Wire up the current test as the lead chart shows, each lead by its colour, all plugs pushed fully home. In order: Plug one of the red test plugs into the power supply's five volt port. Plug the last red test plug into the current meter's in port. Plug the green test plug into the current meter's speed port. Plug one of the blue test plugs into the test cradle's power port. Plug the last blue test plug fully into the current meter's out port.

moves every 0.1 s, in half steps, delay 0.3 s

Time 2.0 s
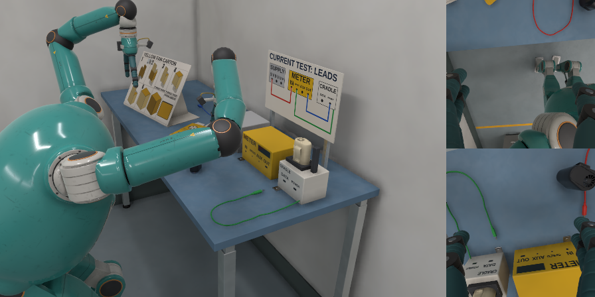C526 R497618525500600500466500594126t500425646i512574647m488574647e497592458 L415590587500600500534500406126t500575645i512426647m488426647e348561602

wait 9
L502502499t500499500i500501500m500501500
L510510502t500491500i500509500m500509500
L517518503t500488500i500512500m500512500
L512514503t500489500i500511500m500511500
Lt500492500i500511500m500511500
Lt500493500i500511500m500511500
L500500500t500494500i500511500m500511500
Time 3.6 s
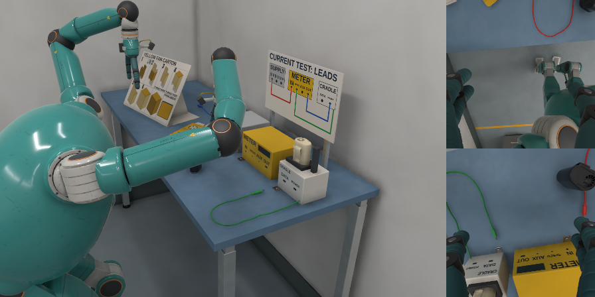C526 R497618525500600500466500594126t500425646i512574647m488574647e497592458 L416592587500600500534500406116t500567646i512434647m488434647e349561603

Lt500494500i500511500m500511500
Lt500494500i500511497m500511497
Lt500493500i500511493m500511493
Lt500492500i500512487m500512487
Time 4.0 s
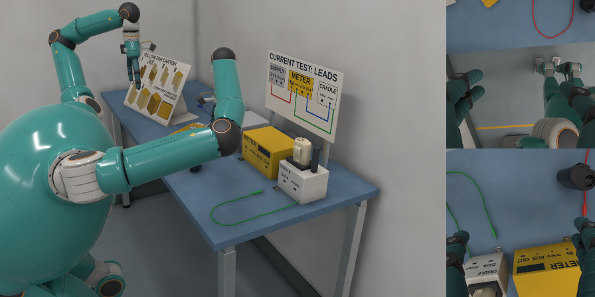C526 R497618525500600500466500594126t500425646i512574647m488574647e497592458 L417593587500600500534500406093t500558646i512447647m488447647e349562603

Lt500491497i500512486m500512486
Lt500491494i500511491m500511491
L502502499t500491491i500510496m500510496
L505504497497502499500t500490488i500509499m500509499
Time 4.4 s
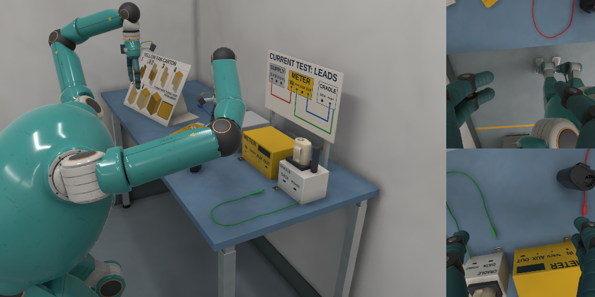C526 R497618525500600500466500594126t500425646i512574647m488574647e497592458 L417593587500600500534500406071t500550646i512462640m488462640e349562603

L510506493494502496500t500489489i500506499m500506499
L517510490491502495500t500491492i500505499m500505499e504504505
L522512486487504495500t500493497e506502504
L527514483483506492500t500494499i500502500m500502500e508504507
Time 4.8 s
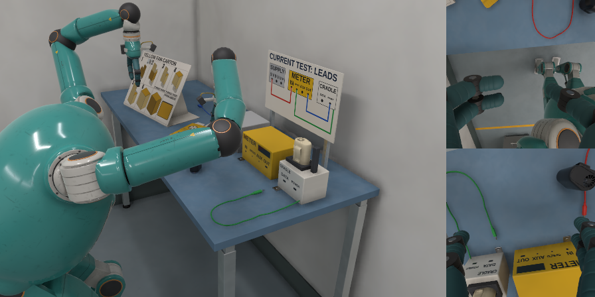C526 R497618525500600500466500594126t500425646i512574647m488574647e497592458 L418593587500600499533499406045t500537637i512475631m488475631e349562603

L534516478482506489500t500495500e510508513
L537518474479506488500t500496500e511512515
L541520470474506488500t500494499i500503499m500503499e514514516
L547518468472504487500t500499500i500501500m500501500e516514517
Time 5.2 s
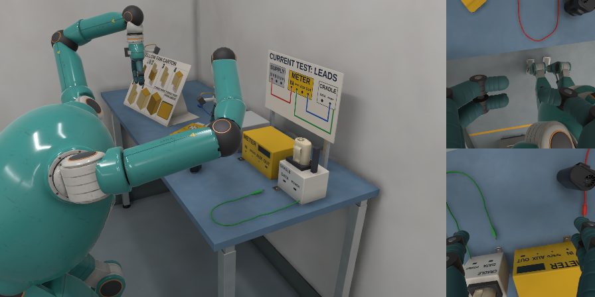C526 R497618525500600500466500594126t500425646i512574647m488574647e497592458 L422596584504599490530489405031t500527629i512479630m488479630e351563605

L551516463471504485500t500496498i500504498m500504498e518516520
L555514462468502484500t500499501i500499501m500499501e518518520
L557514461465500481500e518522520
L561510461462498480500i500498501m500498501e519524522
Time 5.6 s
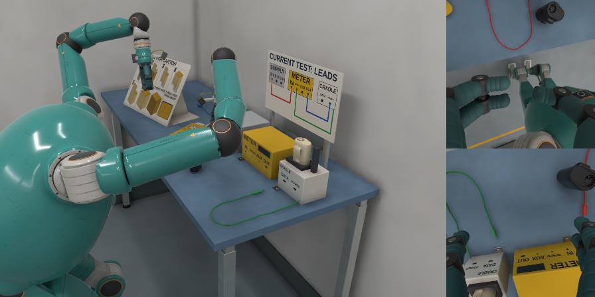C526 R497618525500600500466500594126t500425646i512574647m488574647e497592458 L432600577513595472525470408023t500522629i512481630m488481630e354565608

L564506462460494479500e521524521
L567504465458490480500e521526521
L571500467458486480500e523530522
L574500475456482481500e523532522
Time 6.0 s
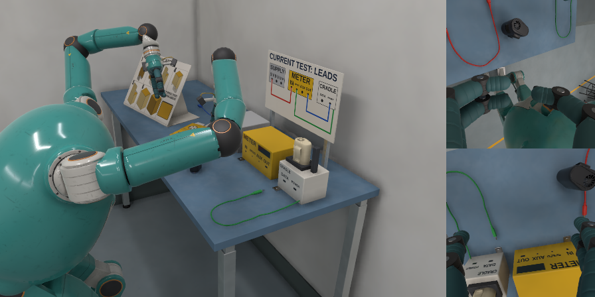C526 R497618525500600500466500594126t500425646i512574647m488574647e497592458 L444602568524583450518445419023t500521630i512481631m488481631e358570613

L577500485457478482500e523534520
L579502495458474484500e524534520
L581506504458468486500e524538520
L582514515459462488500
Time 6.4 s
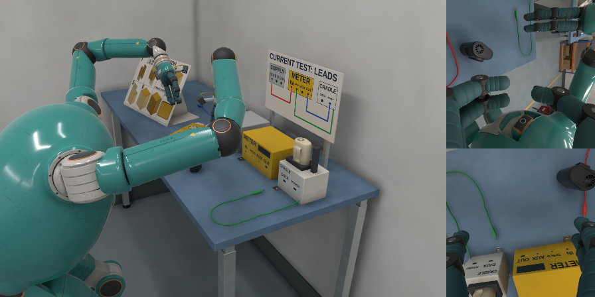C526 R497618525500600500466500594126t500425646i512574647m488574647e497592458 L460602561541559430515420442023t500521630i512480631m488480631e363576618

L579524528461458492500
L576534540460454499500
L574544552456448509500
L570550560443444524500
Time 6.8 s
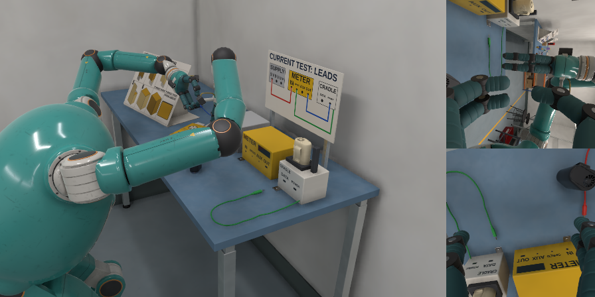C526 R497618525500600500466500594126t500425646i512574647m488574647e497592458 L478603561562531428516405473023t500521630i512480631m488480631e369585623

L555540558426446536500
L539526550415452546500
L527516540410460548500
L520512533409464546500e507504501
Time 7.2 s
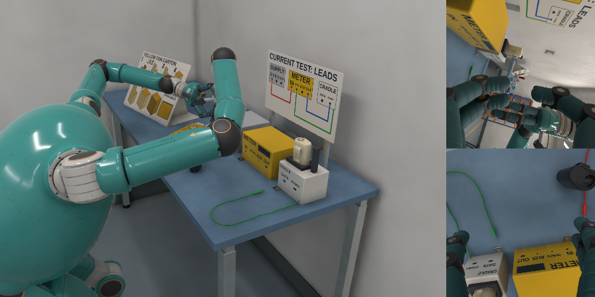C526 R497618525500600500466500594126t500425646i512574647m488574647e497592458 L494611573584514448525404514023t500521630i512480631m488480631e374595626

L514516526408466544500e505508502
L511522524405466548500e505504502
L508524518409468546500
L502530510412470547500
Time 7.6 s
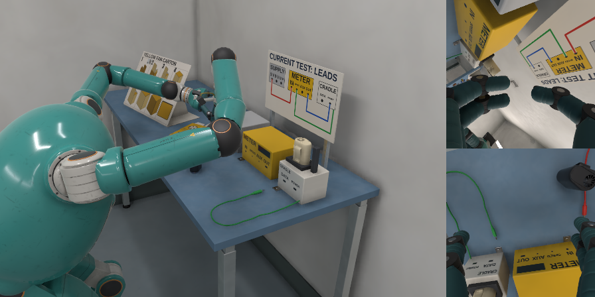C526 R497618525500600500466500594126t500425646i512574647m488574647e497592458 L501616582593516466537446575023t500521630i512480631m488480631e376597626

L498536505414470548500
L495536503420468550500
L493546503428466555500e513500500
L489552509449468556500
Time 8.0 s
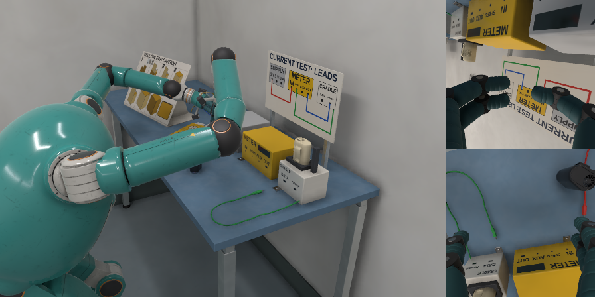C526 R497618525500600500466500594126t500425646i512574647m488574647e497592458 L502622586592528474521520596023t500521630i512480631m488480631e378598627

L486550517478476552500
L484546523501486546500
L480540524512494541500
L478534523515498537500
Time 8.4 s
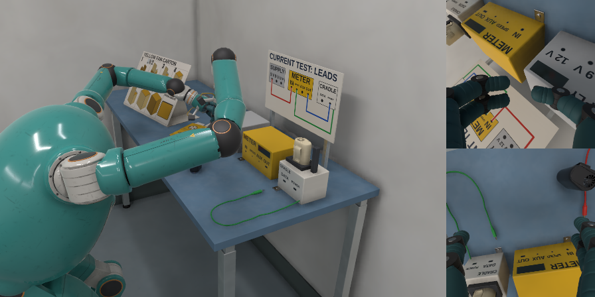C526 R497618525500600500466500594126t500425646i512574647m488574647e497592458 L500632588584549476482566573023t500521630i512480631m488480631e381599627

L472528521517500536500
L470520516517504536500
L467514515514504535500
L466512513511504534500
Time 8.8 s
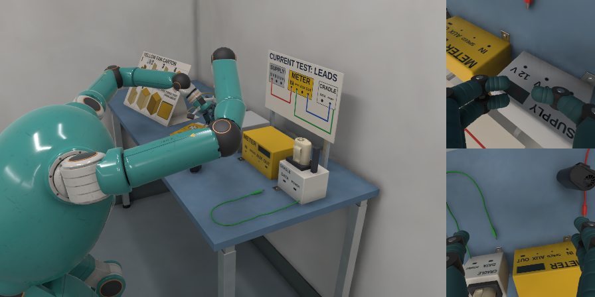C526 R497618525500600500466500594126t500425646i512574647m488574647e497592458 L496641593565574484457553573023t500521630i512480631m488480631e387601627

L465508510511506533500
L464502508510508531500
L466498507509508529500
L468496508507508525500
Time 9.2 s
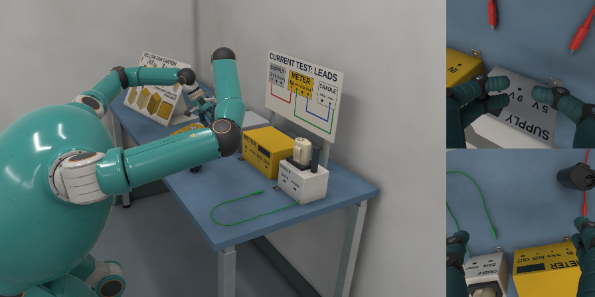C526 R497618525500600500466500594126t500425646i512574647m488574647e497592458 L488645596543590491448533579023t500521630i512480631m488480631e392601626

L470496507506506523500
L473494504507506521500
L475492503507506519500
L478490504504506518500
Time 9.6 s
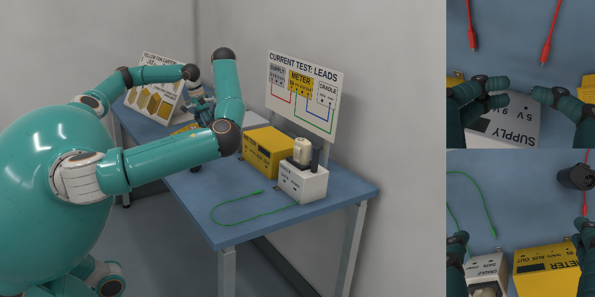C526 R497618525500600500466500594126t500425646i512574647m488574647e497592458 L480646598523597495448517584023t500521630i512480631m488480631e397601625

L480492505503506516500
L486492502503504512500
L487494501502504510500
L492496502502502508500
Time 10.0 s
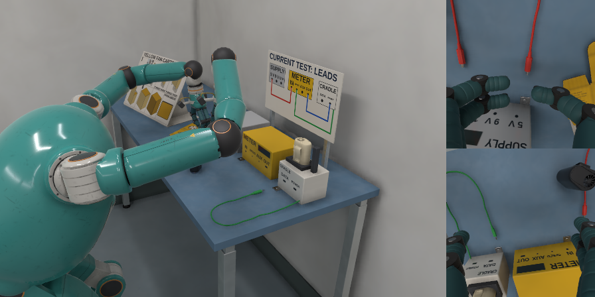C526 R497618525500600500466500594126t500425646i512574647m488574647e497592458 L474644599509600498450506586023t500521630i512480631m488480631e400601625

L494498501
L497498499501500502500
hold
hold
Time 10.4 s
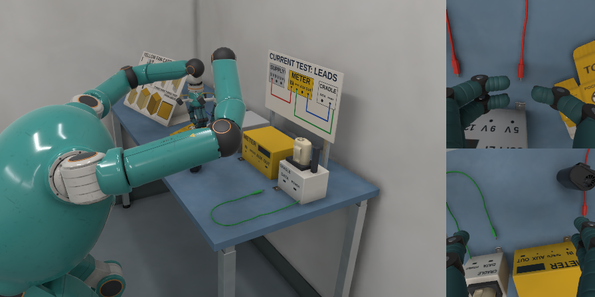C526 R497618525500600500466500594126t500425646i512574647m488574647e497592458 L471643600501600500452501588023t500521630i512480631m488480631e402600624

hold
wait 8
L500524500e496502502
L501548502e493508503
L501558502
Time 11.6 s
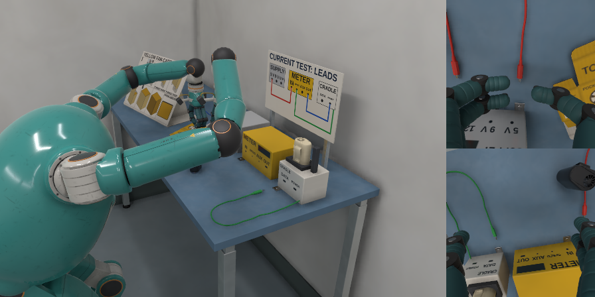C526 R497618525500600500466500594126t500425646i512574647m488574647e497592458 L471642599500600500452500588023t500521630i512480631m488480631e402600624

L500552500
L500530500
hold
L500500500
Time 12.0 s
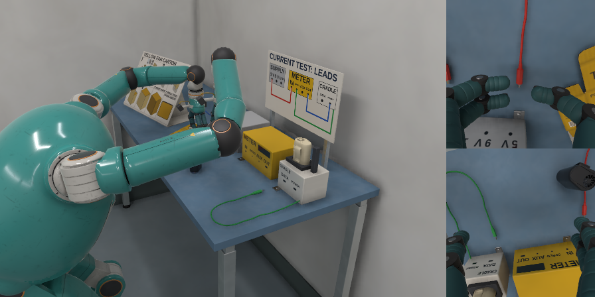C526 R497618525500600500466500594126t500425646i512574647m488574647e497592458 L471651600500600500452500588023t500521630i512480631m488480631e401602625

hold
L500502500
L500518496500502500500
L499534494
L500540496500502500500
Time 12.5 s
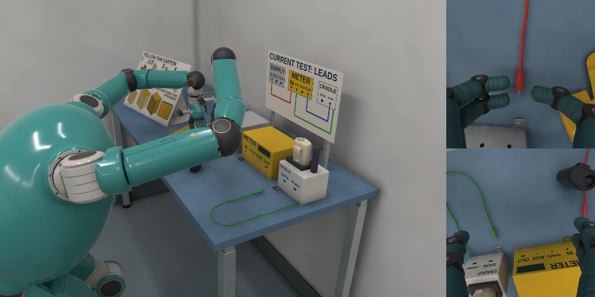C526 R497618525500600500466500594126t500425646i512574647m488574647e497592458 L471654600500600500452500588023t500521630i512480631m488480631e401603625

L500536500
L499532498
L499530498
L500518500
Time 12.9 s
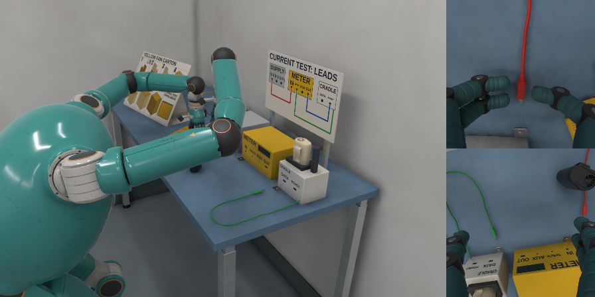C526 R497618525500600500466500594126t500425646i512574647m488574647e497592458 L471660599500600500453500588023t500521630i512480631m488480631e401605625

hold
Lt500501500
hold
R502500495t500504500i500496500m500496500 Lt500496500i500504500m500504500
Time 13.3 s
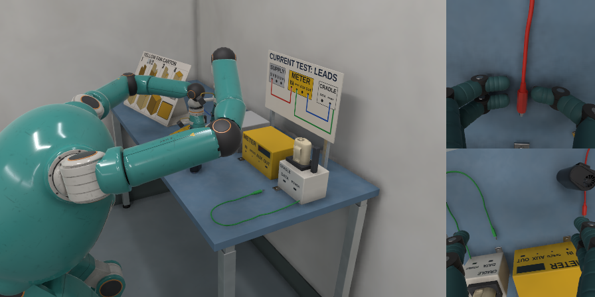C526 R497618525500600500466500594126t500425646i512574647m488574647e497592458 L471666599500600500454500589023t500520630i512480630m488480630e401607625

R505500469500498500500t500512500i500488500m500488500e507490462 Lt500495500i500505500m500505500
R511500438500496500500e510474425
R514498410500492500500t500510499i500490499m500490499e506462398 Lt500497500i500505500m500505500
R516496396500490500500t500507499i500490499m500490499e497456383 Lt500497500i500505500m500505500
R518494391500492500500t500506500i500489500m500489500e486456379
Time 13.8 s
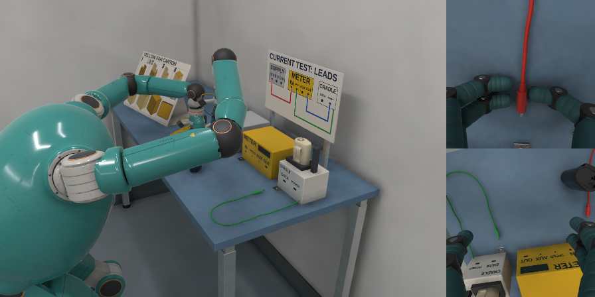C526 R498618521500600500466500594115t500433646i512566647m488566647e498591455 L471666599500600500454500589017t500517629i512484630m488484630e401607625

R518496391499492503500t500506500i500488500m500488500e474456382 Lt500497500i500504500m500504500
R518498391499492503500t500506500i500487497m500487497e471474388 Lt500502500i500504500m500505500
R517498389500492500500t500507500i500488494m500488494e469494395 Li500504500m500499500
R517498389498490501500t500508500i500487487m500487487e469508404 Li500504500m500499500
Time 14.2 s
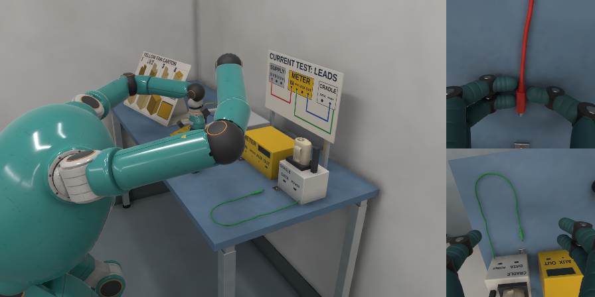C526 R502617498501600500460500592094t500442645i512553646m488553646e498582430 L471666599500600500454500589009t500515629i512488630m488488630e401608625

R517496389498490501500t500509499i500488487m500488487e465512408 Li500504500
R513496390498492501500t500509495i500489490m500489490e457510412 L499500503t500496499i500502499m500502499
R509498390498492501500t500509492i500491496m500491496e449508413 L498498501t500488495i500507496m500509496
R502498389500490500500t500510488i500497498m500497498 L500496500t500481489i500512492m500515492
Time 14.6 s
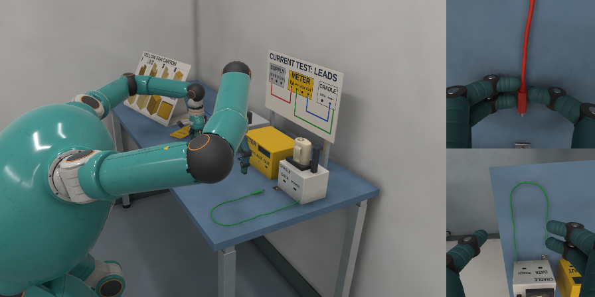C526 R506617474500600500453500588068t500450646i512536637m488536637e491580407 L471666599500600500454500589009t500517629i512492630m488489630e401608625

R497498387500490500500t500512488i500496500m500496500 L502492499t500481487i500515490m500516491
R490498388498490501500t500510492 L500488500t500482487
R485496390498490501500t500508496i500498500m500498500 L500484500t500482488m500516490
R479496391498490501500t500502502 L500478500
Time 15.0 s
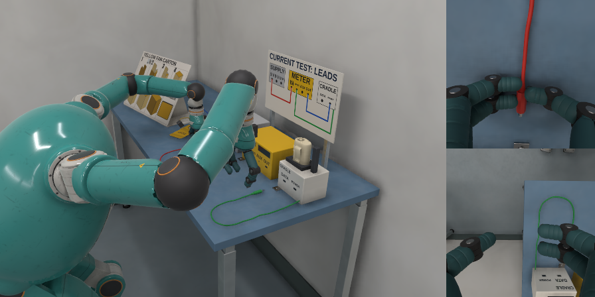C526 R507616450500600501447499585046t500464635i512527631m488527631e480582387 L471665599500600500454500589003t500512628i512493630m488490630e401607625

R472496392498490501500i500495498m500495498 L500470500i500516490m500517490
R464496393500490500500t500502500i500499500m500499500 L500462500
R459496396500490500500t500503498i500501500m500501500 L498462501
R457498397498490501500i500502501m500502501 L500476500
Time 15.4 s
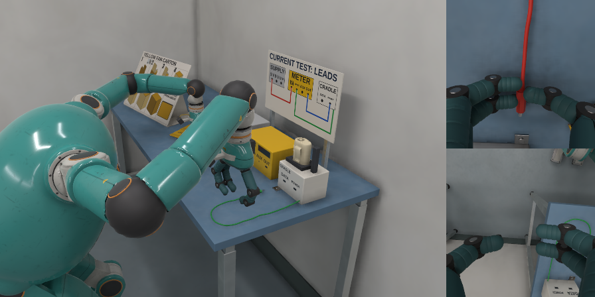C526 R504616426500600500441500581036t500472631i512525631m488525631e464584372 L471661599500600500454500589003t500512628i512493630m488490630e401606625

R457500397498490501500 L500492500
R458498398500488500500e398492483
R459496400500488500500e405490491
R463496414498492501500
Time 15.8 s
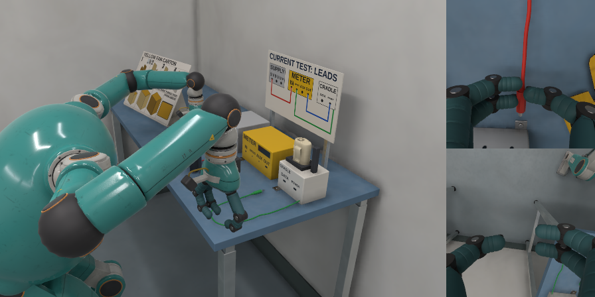C526 R495615403500600500435500576033t500474630i512524630m488524630e443584362 L470655599500600500454500589003t500512628i512494630m488491630e401604625

R474500433498494501500
R484502461498496501500
R494500487 L500500500
hold
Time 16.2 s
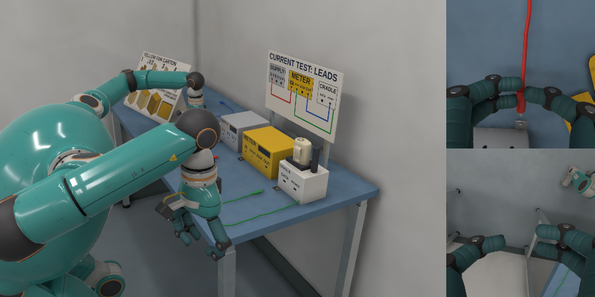C526 R487615383500600501430499571032t500474630i512524631m488524631e423584359 L470655599500600500454500589003t500512628i512494630m488491630e401604625

hold
hold
L523494503
L547490507
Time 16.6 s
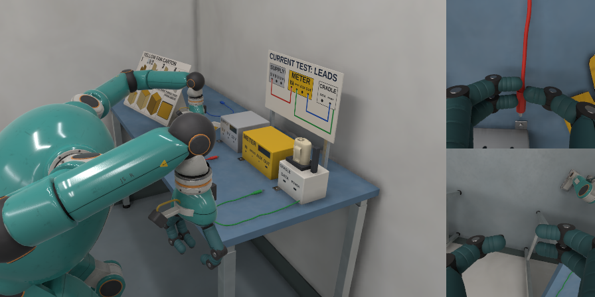C526 R486615380500600500429500570032t500474630i512524631m488524631e420584359 L470655599500600500454500589003t500512628i512494630m488491630e401604625

L559498513e548504485
L557506518e545506484
L549510519
L537514518
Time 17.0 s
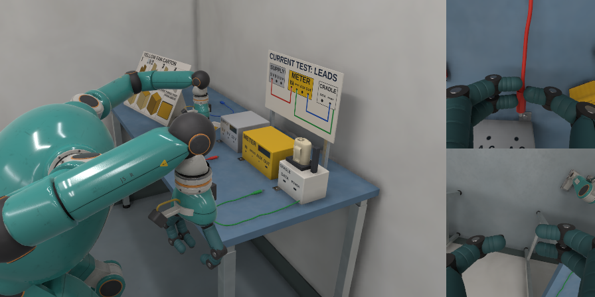C526 R486615380499600500429500570032t500474630i512524631m488524631e420584359 L477654600500600500454500589003t500512628i512494630m488491630e405605624

L521510512
hold
L500500500
hold
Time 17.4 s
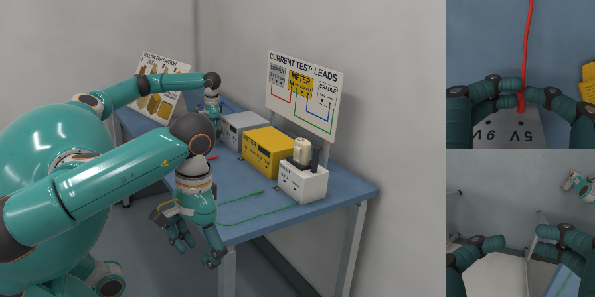C526 R486615380499600500429500570032t500474630i512524631m488524631e420584359 L486656604500600499454500589003t500512628i512494630m488491630e414607621

hold
L503500503
L509500505
L511502506
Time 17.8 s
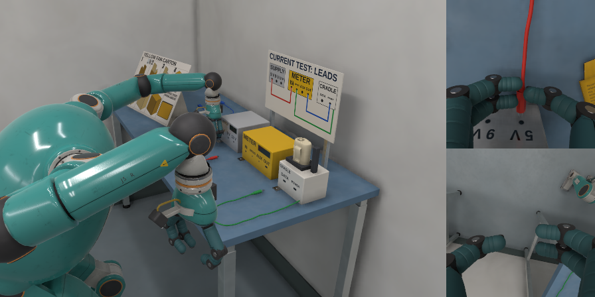C526 R486615380499600500429500570032t500474630i512524631m488524631e420584359 L487656604500600500454500589003t500512628i512494630m488491630e414607620

L511502504499500503500
L508502503
L505500502500500500500
L503502503
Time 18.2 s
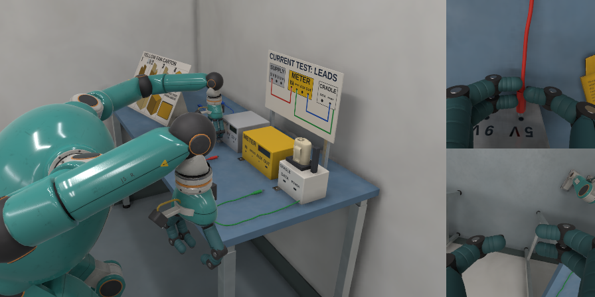C526 R486615380499600500429500570032t500474630i512524631m488524631e420584359 L488657605500600500454500589003t500512628i512494630m488491630e416608620

L506502504
L506502504
L506500504
L511498504t500481486i500516490m500517490
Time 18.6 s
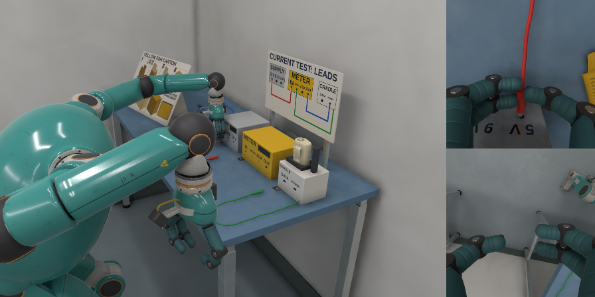C526 R486615380500600500429500570032t500474630i512524631m488524631e420584359 L490657605499600499454500589003t500512628i512494630m488491630e417608619

L514498507
L515498509
L518500510
R503500501 L514500507
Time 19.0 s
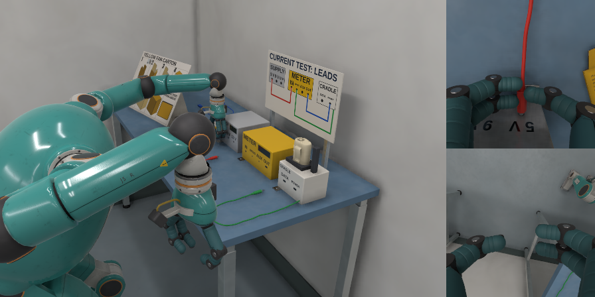C526 R486615380500600500429500570032t500474630i512524631m488524631e420584359 L491657606499600499454500589002t500512629i512494630m488491630e418608618

hold
L505500502
L500500500
hold
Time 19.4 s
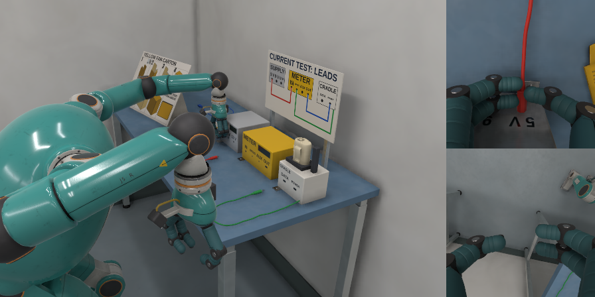C526 R486615379500600500429500570032t500474630i512524631m488524631e420584359 L492657607499600499454500589002t500512629i512494630m488492630e420608618

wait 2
Lt500482488i500514491m500515491
Lt500492494i500503496m500505496
Lt500504499i500491499m500493499
Lt500509502i500486501m500489500
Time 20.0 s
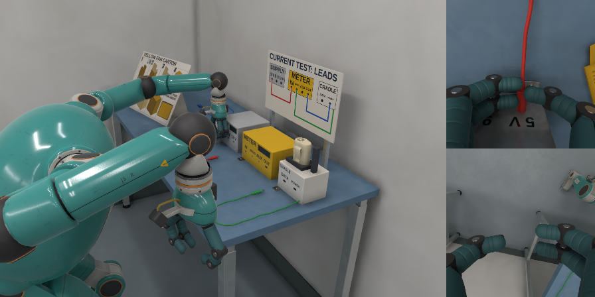C526 R486615380500600500429500570032t500474630i512524631m488524631e420584359 L492657607499600500454500589002t500512629i512494630m488491631e419608618

Lt500510502i500486501m500489500
Lt500507501i500491501
Lt500502499i500497500m500497500
hold
